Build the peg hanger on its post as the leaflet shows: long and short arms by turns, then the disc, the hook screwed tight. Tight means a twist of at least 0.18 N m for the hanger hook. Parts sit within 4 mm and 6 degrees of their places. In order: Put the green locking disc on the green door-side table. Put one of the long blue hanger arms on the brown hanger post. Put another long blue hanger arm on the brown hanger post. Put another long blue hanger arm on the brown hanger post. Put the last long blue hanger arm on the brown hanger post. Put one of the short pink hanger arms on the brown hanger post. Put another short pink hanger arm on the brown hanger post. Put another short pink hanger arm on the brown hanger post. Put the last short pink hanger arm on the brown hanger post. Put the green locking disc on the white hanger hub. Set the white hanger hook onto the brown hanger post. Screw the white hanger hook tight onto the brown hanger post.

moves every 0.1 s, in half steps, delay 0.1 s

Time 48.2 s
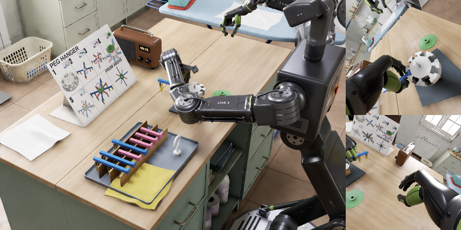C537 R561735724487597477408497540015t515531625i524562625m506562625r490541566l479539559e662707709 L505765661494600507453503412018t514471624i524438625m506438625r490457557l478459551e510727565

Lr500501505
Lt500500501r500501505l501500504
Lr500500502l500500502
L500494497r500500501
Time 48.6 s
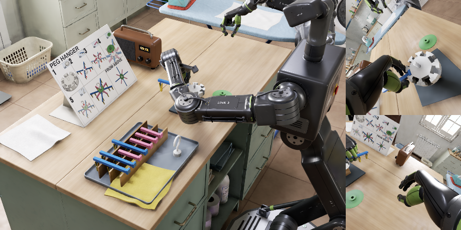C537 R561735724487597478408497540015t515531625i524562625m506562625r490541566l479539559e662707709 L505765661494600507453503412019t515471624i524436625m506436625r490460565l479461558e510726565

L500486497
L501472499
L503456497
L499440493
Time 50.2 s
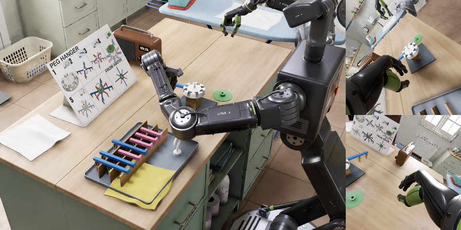C537 R561734724487597477408497540015t515531625i524562625m506562625r490541566l479539559e662708709 L489748623497600505453503412019t515470625i524436625m506436625r490460566l479461559e504721534

L465500420497502497500
L463498420
L463496420
L463496420499500499500e507488461
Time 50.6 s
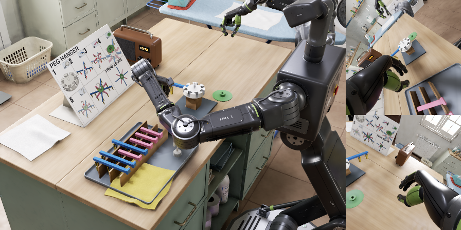C537 R561735724487597477408497540015t515531625i524562625m506562625r490541566l479539559e662707709 L482748606498600504452502412019t515470625i524436625m506436625r490460566l479461559e506721523

L464494421
L465494420497500500500
L468496420496500498500
L470498421
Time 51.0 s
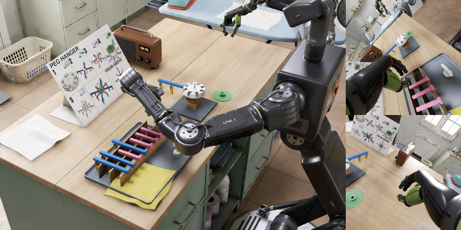C537 R561735724487597478408497540015t515531625i524562625m506562625r490541566l479539559e662707709 L474747588499600503452502412019t515470625i524436625m506436625r490460566l479461559e508719514

L468502423499502499500
L465508425499502499500
L467520427496500498500
L473536440
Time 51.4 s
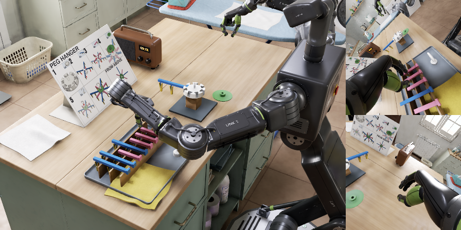C537 R561734724487597478408497540015t515531625i524562625m506562625r490541566l479539559e662707709 L466748572500600502451502413019t515470625i524436625m506436625r490460566l479461559e509718509

L484550460
L491554479e503512494
L496550490500500500500
L500534497
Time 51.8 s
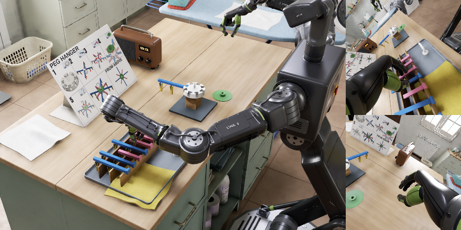C537 R561734724487597478408497540015t515531625i524562625m506562625r490541566l479539559e662708709 L462757563501600500452501413019t515470625i524436625m506436625r490460566l479461559e510720507

L503522500
L503514500
hold
hold
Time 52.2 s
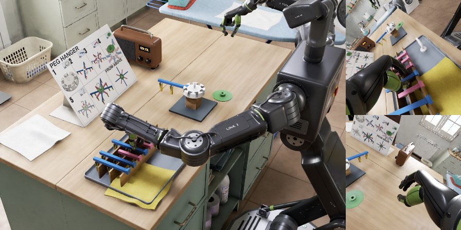C537 R561734724487597478408497540015t515531625i524562625m506562625r490541566l479539559e662708709 L462764562501600500452501413019t515470625i524436625m506436625r490460566l479461559e511722507

hold
L503498500
L506502503
L507506504
L506508503
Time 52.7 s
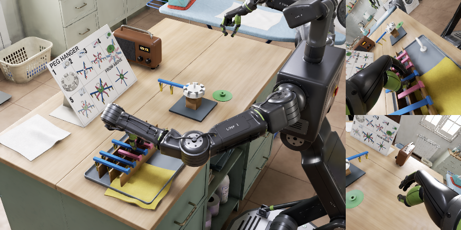C537 R561734724487597478408497540015t515531625i524562625m506562625r490541566l479539559e662708709 L462765562501600500452501412019t515470625i524436625m506436625r490460566l479461559e511722507

L503510500
L501510499
L501510499
L503510500
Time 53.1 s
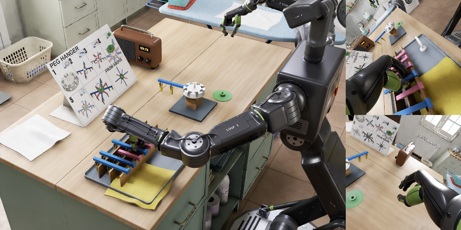C537 R561734724487597478408497540015t515531625i524562625m506562625r490541566l479539559e662708709 L463767563501600500452501413019t515470625i524436625m506436625r490460566l479461559e511723507

L503510500
L503508500
L501506499
L503506497m501499501
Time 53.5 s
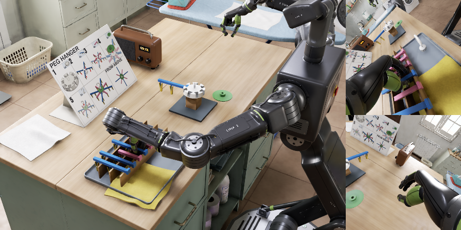C537 R561734724487597478408497540015t515531625i524562625m506562625r490541566l479539559e662708709 L463770563501600500452501412019t515470625i524436625m506437625r490460566l479461559e511724507

L503504497499500501500
L501498499500500500500
hold
Lm500498501
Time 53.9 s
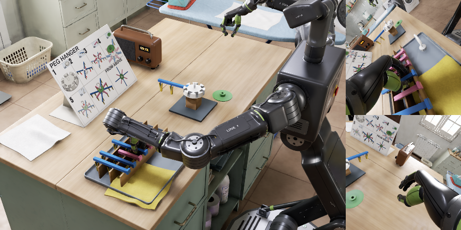C537 R561734724487597478408497540015t515531625i524562625m506562625r490541566l479539559e662708709 L463770563501600501452501412019t515471625i524436625m506437625r490460566l479461559e512725507

hold
hold
hold
L501500499499500501500t500497500i500501500m500501500
L502500496t501495499i500502499m500502499
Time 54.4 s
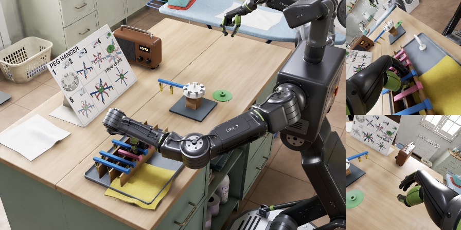C537 R561734724487597478408497540015t515531625i524562625m506562625r490541566l479539559e662708709 L463770563501600501452501412019t515470625i524436625m506436626r490460566l479461559e511725507

L502500493496500501500t501489497i499505499m500505498r500500498l500500499
L502502493t502484495i499508498m499508497r500500497l501500497
L502502496r500500497
Lt501492497r500500497l501499497
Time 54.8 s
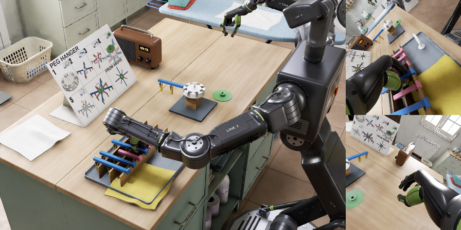C537 R561734724487597478408497540015t515531625i524562625m506562625r490541566l479539559e662708709 L463770562500600499452499412008t515463623i523440625m506440624r490460564l479461557e512724507

L501504499t500493498i500504499m500503499r500500497l501499498
Lt500495498i500503499m500502499l500500498
Lt500496499i500502500m500501500r500500497l500500498
Lt500497499i500501499l500500498
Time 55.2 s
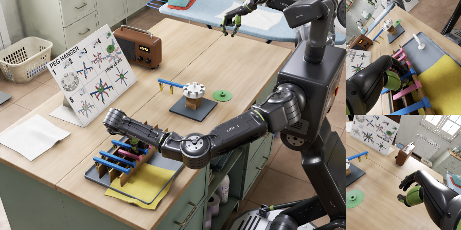C537 R561734724487597478408497540015t515531625i524562625m506562625r490541566l479539559e662708709 L463770562500600499452499412008t515464623i524440625m506441624r490460560l479461554e512725507

Lt500498500i500501500m500500501r500499498
Lt500499500l500499499
Lt501492498i499504499m500503499r500499500l500499501
Lt502482493i498509497m500507497l500499501
Lt503476489i498512495m500510495r499499499l500499500
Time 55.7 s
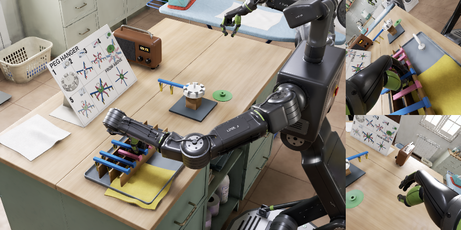C537 R561735724487597478408497540015t515531625i524562625m506562625r490541566l479539559e662708709 L463770562500600499452499412009t515464624i524440625m506441625r490459558l479460553e512725507

Ll500499498
Lt502477490i498512495m499511495r500499498
Lr500499498
Ll500500499
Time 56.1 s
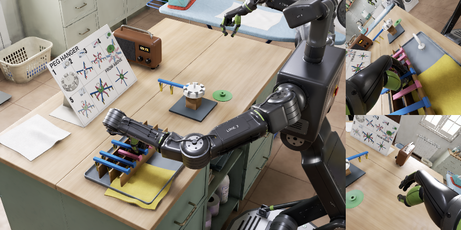C537 R561735724487597478408497540015t515531625i524562625m506562625r490541566l479539559e662708709 L463770562500600499452499412006t516462623i524441624m506441624r490458557l478458552e512725507

Li498512496
hold
L501498499
L503492497
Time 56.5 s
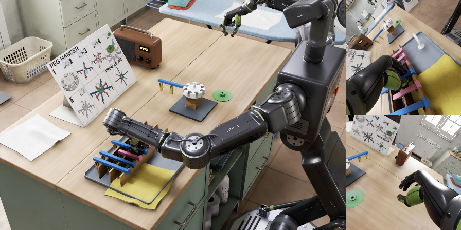C537 R561734724487597478408497540015t515531625i524562625m506562625r490541566l479539559e662708709 L463770562500600499452499412006t515462623i523441625m505441624r490457556l478458551e512725507

L503480497
L500464497
L499448499
L500434500
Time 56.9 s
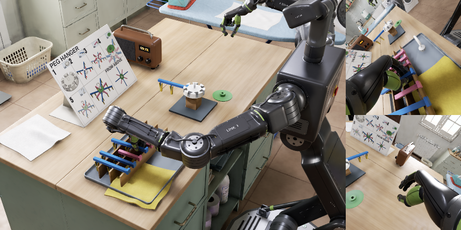C537 R561735724487597478408497540015t515531625i524562625m506562625r490541566l479539559e662708709 L463767562500600499452499412007t515462623i523441625m505441624r490457556l478458551e511723506

L504428504501498501500
L511426512501496501500
L519438520503488500500
L527462538504478502500
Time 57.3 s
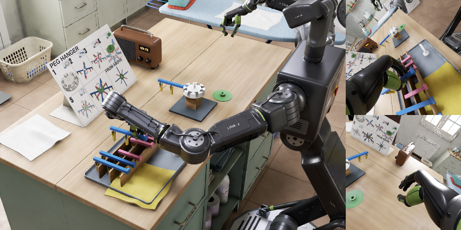C537 R561734724487597478408497540015t515531625i524562625m506562625r490541566l479539559e662708709 L463752563500600499453499412007t515462623i523441625m505441624r490457556l478458551e511719506

L534484550506470503500e512496472
L538496555507468504500
L539498556507468504500
L538500558505468506500
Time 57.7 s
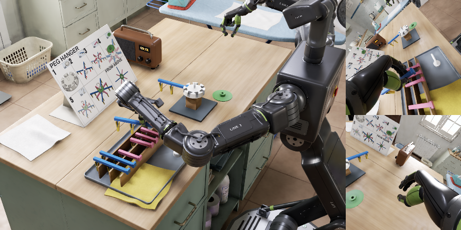C537 R561735724487597478408497540015t515531625i524562625m506562625r490541566l479539559e662709709 L470747574497600502472501404006t515462623i523441625m505441624r490457556l478458551e513718501

L537498556505468506500
L538498555505468506500
L540496553505468506500
L541494552505468506500
